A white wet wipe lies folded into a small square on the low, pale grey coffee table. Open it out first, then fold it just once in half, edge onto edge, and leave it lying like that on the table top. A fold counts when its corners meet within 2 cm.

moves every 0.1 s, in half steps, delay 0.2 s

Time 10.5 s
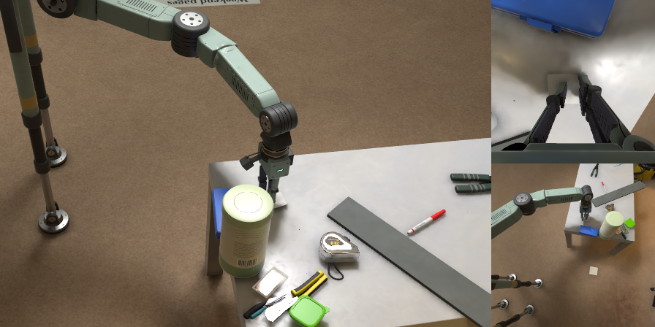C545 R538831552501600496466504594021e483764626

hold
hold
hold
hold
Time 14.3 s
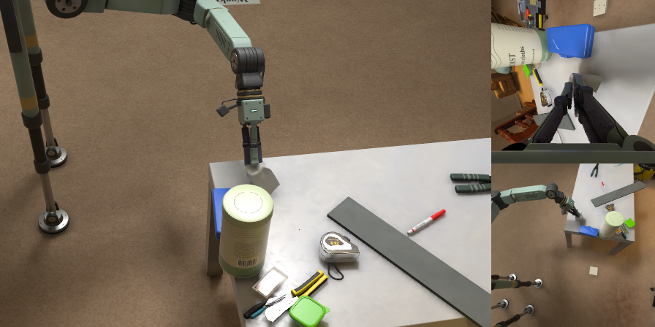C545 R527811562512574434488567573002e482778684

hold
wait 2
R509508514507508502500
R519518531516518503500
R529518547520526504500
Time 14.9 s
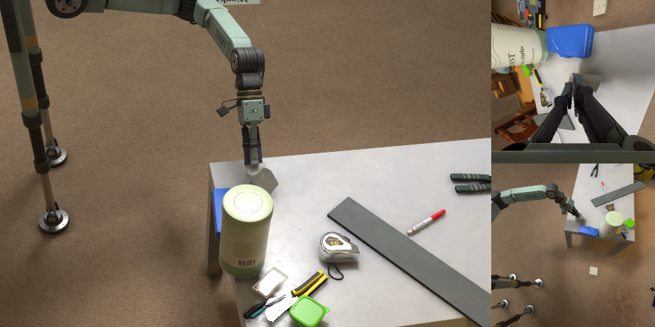C545 R527812562511575434488567574002e482777684

R534516554523528500500
R535522558525528500500
R532534555529526498500
R527546548531524498500
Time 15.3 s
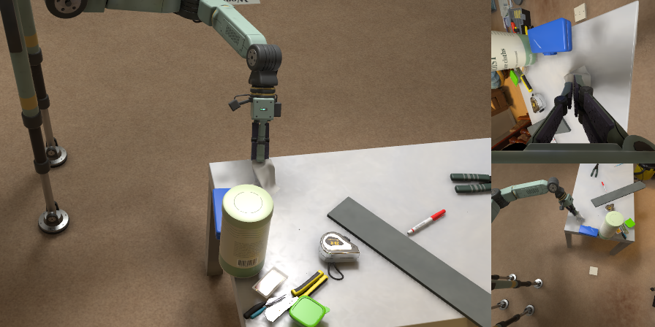C545 R533815572500584445502555584002e484773680

R520552533530522496500
R516554522532522493500
R511548513530518494516
R506528506520510495500
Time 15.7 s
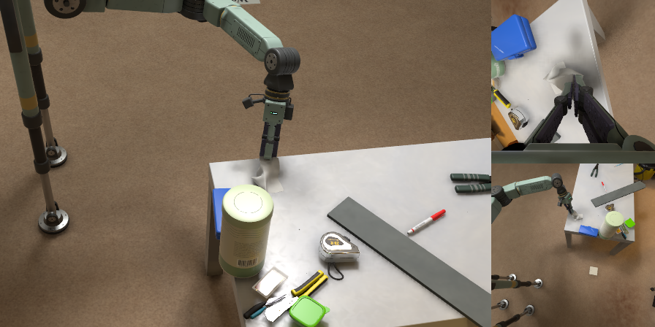C545 R539825581493593465518536592002e486769672

R501510504509504497500
hold
R500496500502500499513
R501482504511500496500
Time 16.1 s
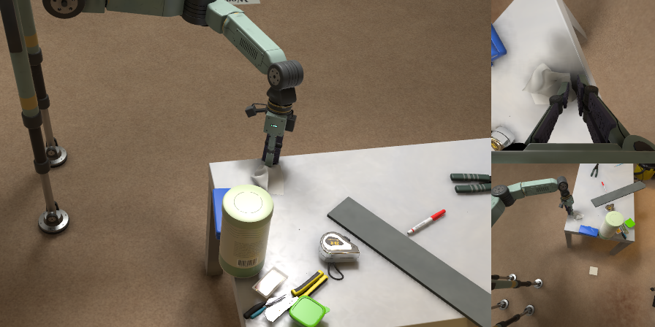C545 R540830583494597477525524594018e487768668

R504462505521500495527
R508454493523500494500
R511458471521500495529
R517464441520500495500
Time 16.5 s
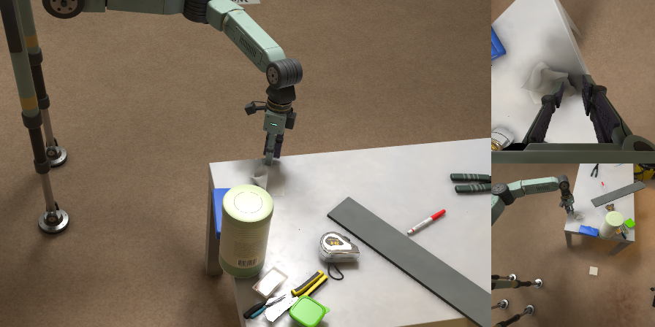C545 R540826583496599484526516595036e488764665

R522468423518500496500
R514480442511500496500
hold
hold
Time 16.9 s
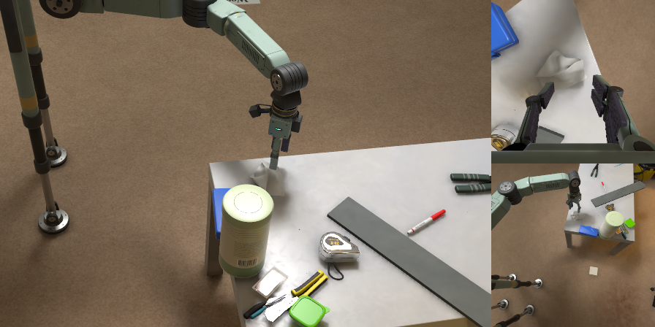C545 R543818573499600498526502597065e488757645

R500502500
hold
R500500500
R500500500500476500494
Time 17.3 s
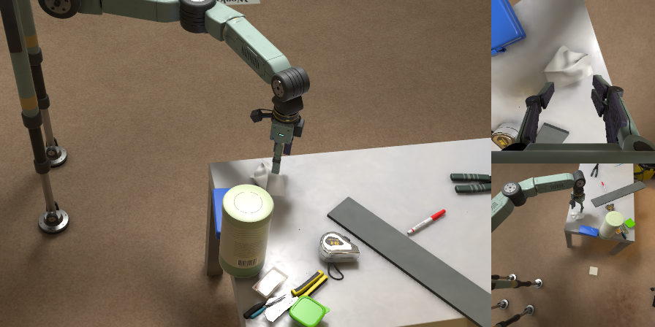C545 R544817570500600500526500597065e487756640

R500500500500436500500
R500500500500406500490
R500500500500394500500
R500500500500394500491
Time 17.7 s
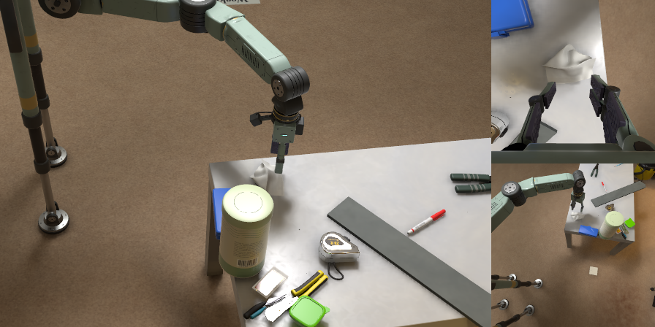C545 R544817570500600500487500599056e487755640

R500500500500394500500
R500500500500396500491
R500500500500396500500
R499502498500410500492
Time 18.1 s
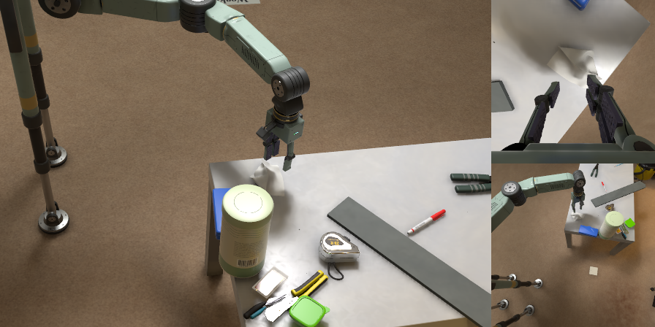C545 R544817570500600500421500562044e487755640

R501504497500432500500
R502508495500454500492
R502514493500460500500
R502518493499462498492
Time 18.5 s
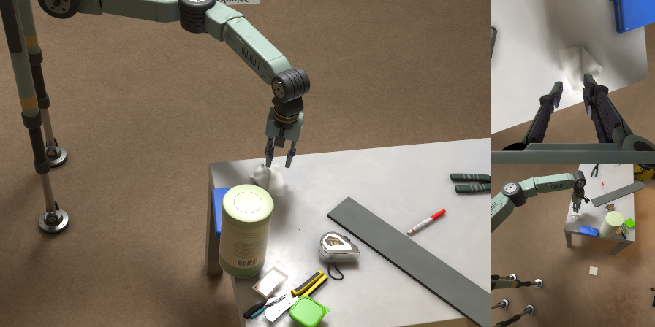C545 R544818570500600500402500518035e487755640

R502522495499462498500
R501530496500470500500
R497542497e497528499
R496544499500496500500
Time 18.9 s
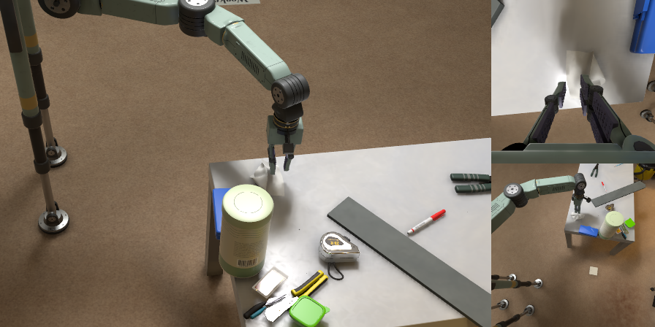C545 R544823568500600500401500489025e487758637

R496536499
R496524499
R498516501
R500510500
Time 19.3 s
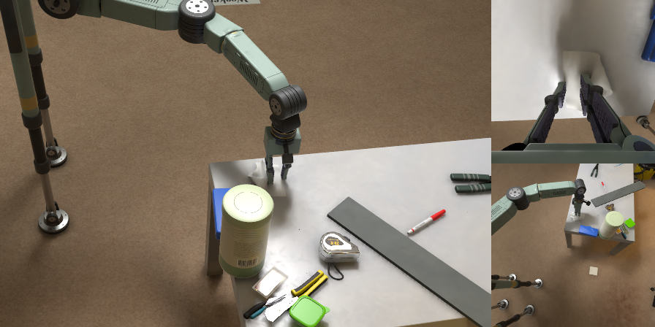C545 R543830568500600500401500487025e486762638

R500506500
hold
hold
R500506500499500503500
hold
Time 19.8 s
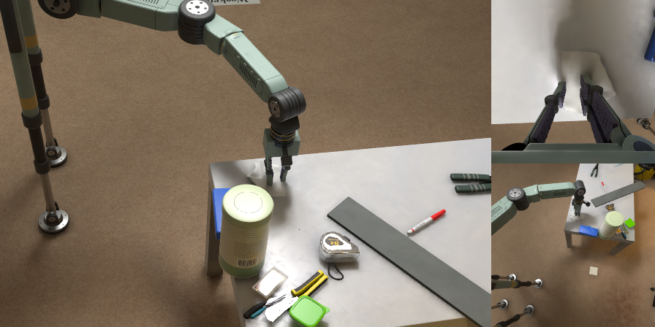C545 R543831568500600500401500487024e486763638

R500506500
R500506500501500502500
hold
hold
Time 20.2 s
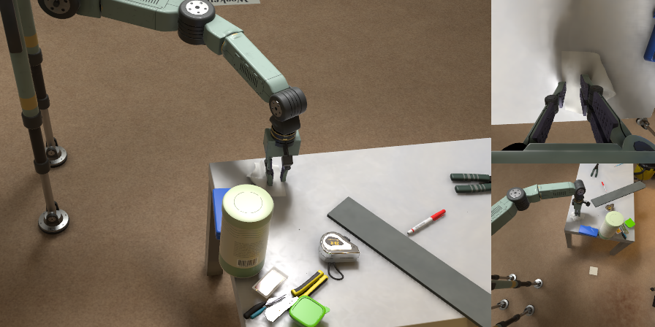C545 R544831568499600500401499486024e486763637

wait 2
R498506501500502500500
hold
R500506500
hold
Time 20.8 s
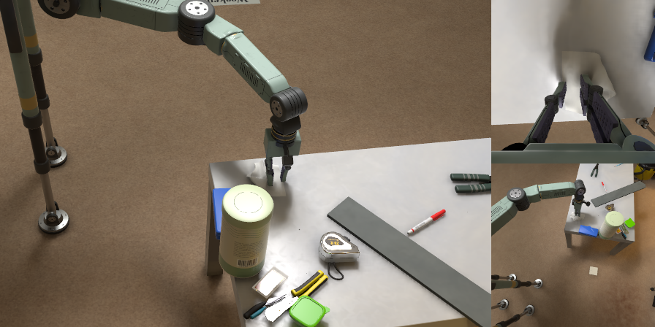C545 R543831568499600500401499487024e486763638

hold
R498506501500500500500
R498506501501500497500
hold
